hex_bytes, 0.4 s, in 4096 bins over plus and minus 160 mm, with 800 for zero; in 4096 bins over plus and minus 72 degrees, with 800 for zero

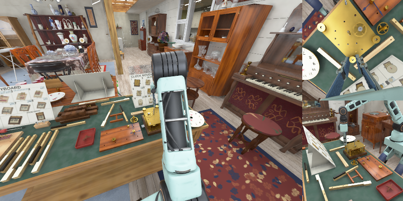R 46 483 618, 0 100 -1, -99 0 15, 24. Base. Camera 603, 0 58 81, 100 0 0

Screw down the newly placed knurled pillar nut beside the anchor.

8007FA80180080083EFF5800800800
